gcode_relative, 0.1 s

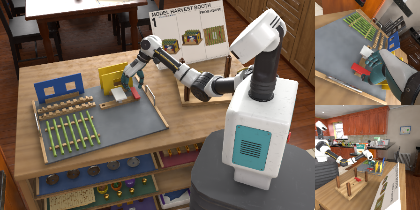R 586 -363 78, -3 2 -100, 71 70 0, 36, tips 15 22 124, 21 72 125, 4 72 125, -12 73 122, -28 75 110. Base. Camera -46 818 1076, 31 -70 -64, -92 -39 -2

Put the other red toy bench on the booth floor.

G91 G1 X0.2 Y0.4 Z-2.3 A0.0 B0.0 C0.0 S35.7
